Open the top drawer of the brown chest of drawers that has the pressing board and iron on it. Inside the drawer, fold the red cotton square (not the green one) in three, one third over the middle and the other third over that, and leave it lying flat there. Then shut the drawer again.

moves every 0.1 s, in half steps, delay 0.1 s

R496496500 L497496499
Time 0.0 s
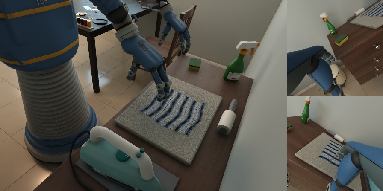C541 R511627413500600500584500445154t526483696i537667699m507668700r478668694e407485396 L558642541500600500416500555154t526517696i537333698m507332700r478331694e492479593

Ri499500500m500497500
Ri496500500m500469498r500484502 L497496499
Ri493500499m501430477r500434490
Ri491500499m503414440r502406454
Rm503438433r504420417
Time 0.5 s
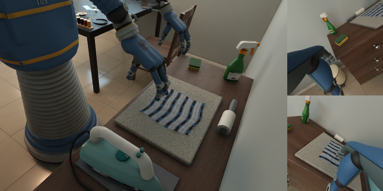C541 R511627413500600500584500445141t526483696i533666698m507632695r478643695e407485396 L558642541500600500416500555154t526517696i537333698m507332700r478331694e492479593

Rm503474452r504463426
R497498499m501494481
Rm500498490r500500488
Rm500499493
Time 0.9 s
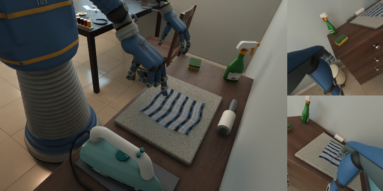C541 R511626413500600500584500445111t526482696i527667697m511571627r482564609e407485396 L558642541500600500416500555154t526517696i537333698m507332700r478331694e492479593

hold
hold
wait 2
R480496496500506496500t500508502i500484502
R462494493501514493500t500511502i500481502
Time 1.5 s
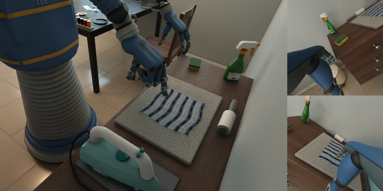C541 R511627413500600500584500445110t526482696i527667697m511570620r481564607e407485396 L558642541500600500416500555154t526517696i537333698m507332700r478331694e492479593

R435494487501526488500t500510501i500484501
R414494484503534488500t500512500i500488500
R399496479502540486500t500510500i500487500
R392496478504544485500t500511500i500487500
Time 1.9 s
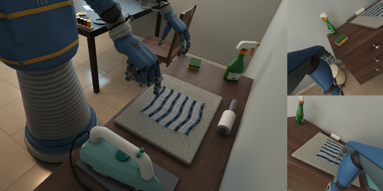C541 R504626412505600500578496437086t527496698i527646700m511570620r481564607e404482394 L558642541500600500417500555154t526517696i537333698m507332700r478331694e492479593

R389496477504546485500t500511500i500487500
R389496477504546485500t500511500i500487500
R389498477502546486500t500510500i500488500
R386496476503546488500t500510500i500488500e489506481
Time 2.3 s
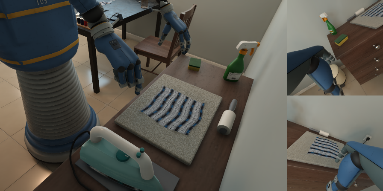C541 R489625409515599501561491421063t527510698i527628700m511570620r481564607e400479391 L558642541500600500416500555154t526517696i537333698m507332700r478331694e492479593

R387496478503546488500t500510500i500489500
R387496478503546488500t500510500i500496500
R390500475502546486500t500510500i500496500
R396504472502546486500t500511500i500497500
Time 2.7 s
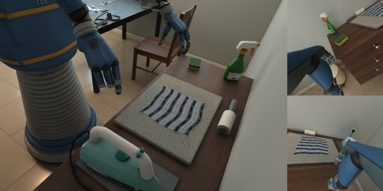C541 R474625405524597498540489409045t527522698i527616700m511569620r481564607e397479387 L558642541500600500416500555154t526517696i537333698m507332700r478331694e492479593

R403512464502546486500t500512500
R413520458502546486500t500504499i500495499m500501499r500500499
R425530446504546485500t500511498i501486498m500500496r500501496
R438540436504548485500t500505499i500497499m500500499r500501500
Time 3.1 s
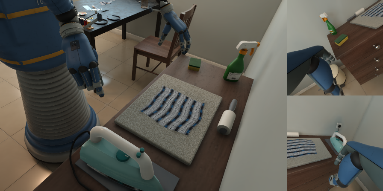C541 R460625400531595493516488402031t527534698i527613700m511570620r481564606e397481385 L558642541500600500416500555154t526517696i537333698m507332700r478331694e492479593

R451552424504548485500t501511499i501494499m500500497r500500497
R460560415502548486500t500498501i499507501m500501503r500499503
R466566410502546484500e501580453
R472566407502546484500
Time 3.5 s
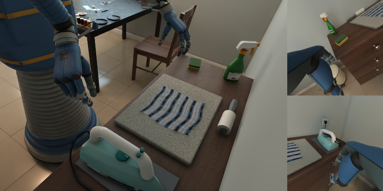C541 R452632390537592488491490401020t527543697i528606699m511570617r481565604e397490379 L558642541500600500416500555154t526517696i537333698m507332700r478331694e492479593

R471568406502546484500
R473568405503546483500
R474568407503546481500
R475568406503546481500
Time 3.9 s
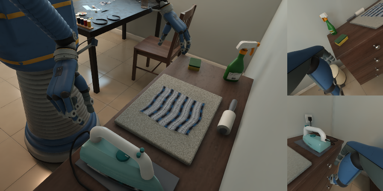C541 R449643376541589480467493406028t527538698i528612699m511570620r481564607e396501372 L558642541500600500416500555154t526517696i537333698m507332700r478331694e492479594

R487570412502540484500
R500572417501534487500
R518572428500524491500
R533572441
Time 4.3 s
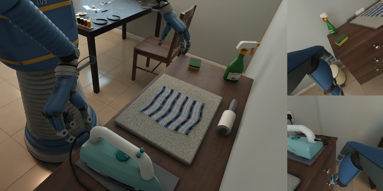C541 R447653361543586471447499415028t527538698i528612699m511570620r481564607e394512367 L558642541500600500416500555154t526517696i537333698m507332700r478331694e492479594

R542566453
R545558463
R540548471
R531538477
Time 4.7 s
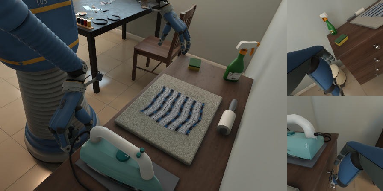C541 R453664353543585469441500419028t527538698i528612699m511570620r481564607e396522367 L558642541500600500416500555154t526517696i537333698m507332700r478331694e492479594

R519524485
hold
R505502496
hold
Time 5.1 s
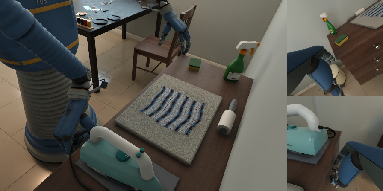C541 R456669350543585469442500419028t524538698i528612699m511570620r481564607e398527368 L558642541500600500416500555154t526517696i537333698m507332700r478331694e492479594

Rt504499500
Rt505498501
hold
Rt506498501
Rt504503501i500498501
Rt503505500i500497500
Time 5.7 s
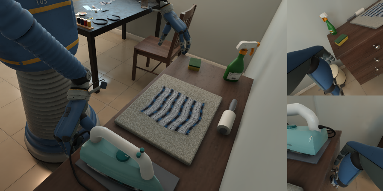C541 R456670350543585469442500418028t524538698i528612699m511570620r481564607e398527368 L558642541500600500416500555154t526517696i537333698m507332700r478331694e492479594

Ri500495500
Rt503506500i501494500
Rt503506500
Ri501494500
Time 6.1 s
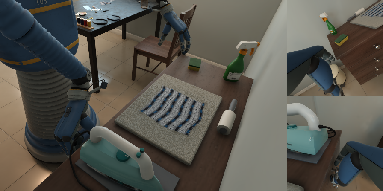C541 R456670350543585469442500419023t524541698i528609700m511570620r481564607e398527368 L558642541500600500416500555154t526517696i537333698m507332700r478331694e492479594

Rt503501500i501493500
Ri501492500
Ri501492499
Ri501490499
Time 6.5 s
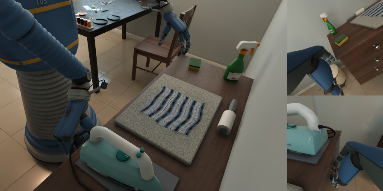C541 R456670350542585469442500419020t524541698i528604701m511570620r481564607e398527368 L558642541500600500416500555154t526517696i537333698m507332700r478331694e492479594

Ri501491499
Ri501492499
Ri501491499
Ri501491499
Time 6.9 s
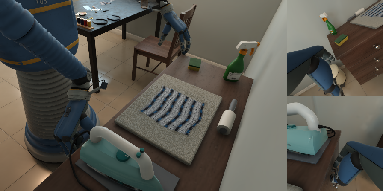C541 R456670350542585469441500419018t524541698i528599701m511570620r481564607e398527368 L558642541500600500416500555154t526517696i537333698m507332700r478331694e492479594

Ri501491499
Ri502490499
Ri502490499
Ri502489499
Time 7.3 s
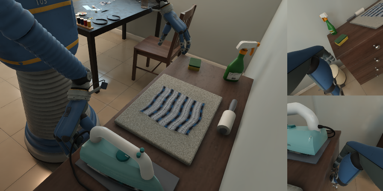C541 R456670350542585469441499419016t525541698i529596702m511570620r481564607e398527368 L558642541500600500416500555154t526517696i537333698m507332700r478331694e492479594

Rt502510498i502488496m500500499r500501499
Rt503521495i504478492m500500495r500501496
Rt504532491i506468486m500499495r500500495
Rt504534490i506465485m500499495r500500495
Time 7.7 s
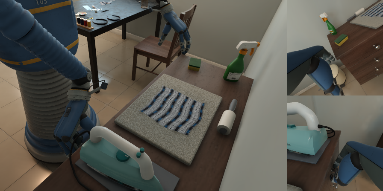C541 R456670350542585469441499419013t525543698i529593701m511571617r481565604e398527368 L558642541500600500416500555154t526517696i537333698m507332700r478331694e492479594

Rm500500495r500500495
Rm500500495r500500495
Rt495535490m500500495r500501495
Ri492468486m500500495r500501496
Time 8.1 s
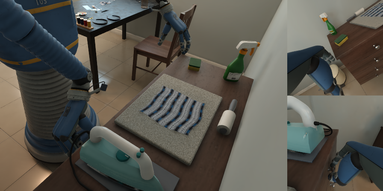C541 R453672352539587469438500422013t533541699i543590701m511570611r481565598e398528368 L558642541500600500417500555154t526517696i537333698m507332700r478331694e492479594

R528478485m500500495r500501496
Ri490470487m500500495r500501496 L497496499
R542472486i487474488m500501496r500501496 L498496501
R533476492i491473487m500501497r500502497
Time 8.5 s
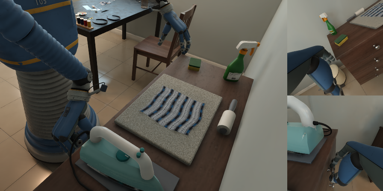C541 R453672351539587469437500422012t521542698i539588701m511570604r481566593e398528368 L558642541500600500416500555154t526517696i537333698m507332700r478331694e492480594

R502482505i500469486m500502497r500502498 L496496502
R488482512
R458480530e488492488
R419484554
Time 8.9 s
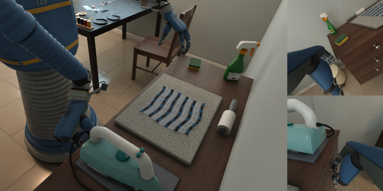C541 R455671351541585468440499420012t516544697i531591701m511572601r481569590e398528368 L558642541500600500416500555154t526517696i537333698m507332700r478331694e492479594

R387486575
R364486587
R357486588
R362486584
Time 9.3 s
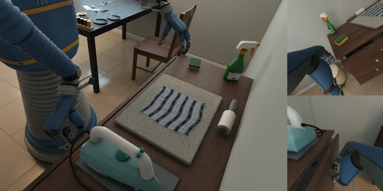C541 R441671359543584468442499419012t517543698i531591701m511572601r481569590e397528366 L558642541500600500417500555154t526517696i537333698m507332700r478331694e492479595

R365488580 L499496498
R366488577
R366488577 L500496500
R362488579
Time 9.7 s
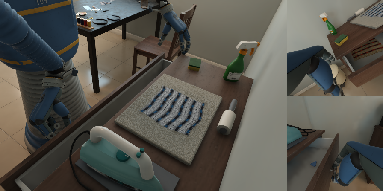C541 R423671371544584468442500418013t517542698i531590701m511572601r481569590e397531366 L558642541500600500417500555154t526517696i537333698m507332700r478331694e492479594

R360490580
R360490578e501550502
R362490575e500558504
R371490569 L497496499
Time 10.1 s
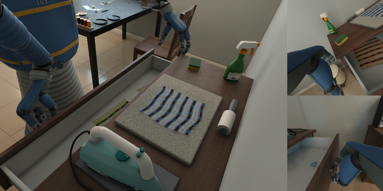C541 R406671382544584469442500418014t517541698i531589700m511572601r481569590e398538368 L558642541500600500417500555154t526517696i537333698m507332700r478331694e492479594

R387490557
R410490543
R437490526
R457490512
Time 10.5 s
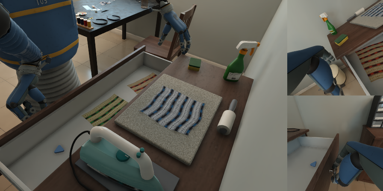C541 R392671391544584469442500418014t517540698i531588700m511572601r481569590e398548370 L558642541500600500416500555154t526517696i537333698m507332700r478331694e492479594

hold
hold
hold
L496494500
R478490501
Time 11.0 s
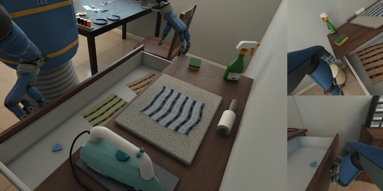C541 R390672392544584469442500418015t518539698i531587700m511572601r481569590e398550370 L558643541500600500416500555154t526517696i537333698m507332700r478331694e492479594

R469490509
R459490521e518506520
R451488528e532506538
R447486534e537506543
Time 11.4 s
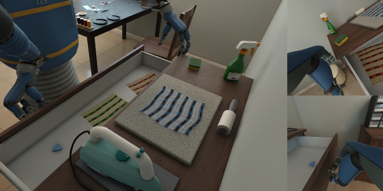C541 R388672393543584468441500419016t525538699i531587699m511572601r481569590e399551371 L558642541500600500416500555154t526517696i537333698m507332700r478331694e492479594

R452486530
R466486522
hold
R485486507 L497496499
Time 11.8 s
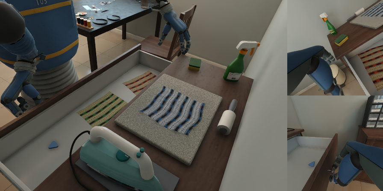C541 R383672396543584468441499419016t524538699i531587700m511572601r481569590e403554377 L558642541500600500417500555154t526517696i537333698m507332700r478331694e492479594

hold
hold
hold
Li498500500m500510500r500502500
Li495500500m500541492r500531500
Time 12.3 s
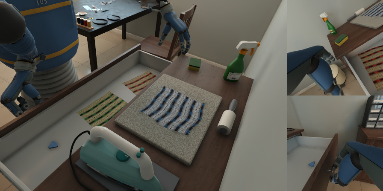C541 R383672396543585468441499419016t525538699i531587700m511572601r481569590e403554377 L558642541500600500416500555154t526517696i537333698m507333700r478331694e492479594

Li492500499m501580463r501581479
Li492500499m503582429r503598432
Lm504550438r503566418
Lm502517465r503522438
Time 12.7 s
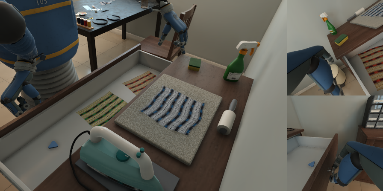C541 R383672396543585468441499419016t525538699i531587700m511572601r481569590e403554377 L558642541500600500416500555112t526517696i528337699m509423646r480429649e492479594

R489486505 Lm501504489r501502480
Lm500501491r501499493
L494494501t500496501i499505501
L476492511t500488502i499513501
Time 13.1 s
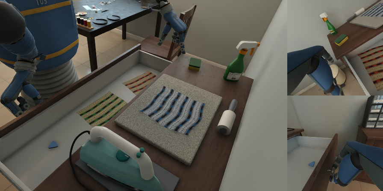C541 R383672396543585468441499419016t524538699i531587700m511572601r481569590e403554377 L558642541500600500416500555108t527518696i527337699m511430622r482436609e492479594

L451486522r500500499
L417482530t500486501i500506499
L388480528t500489500i500508499
L379484493t499490500i500511500
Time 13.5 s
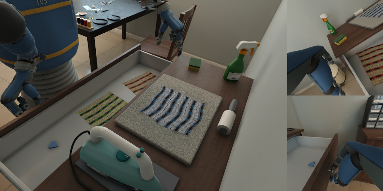C541 R383672396543585468441499419016t524538699i531587700m511572601r481569590e403553377 L551641544500600500416500555086t527502699i526351700m510430620r482435607e490477595

L379490451503500503500t500491500i500511500
L389498409504500505500t500490500i500511500
L399502383505500506500t500491500i500510500
R487486506 L404504372506500508500t500491500i500504500
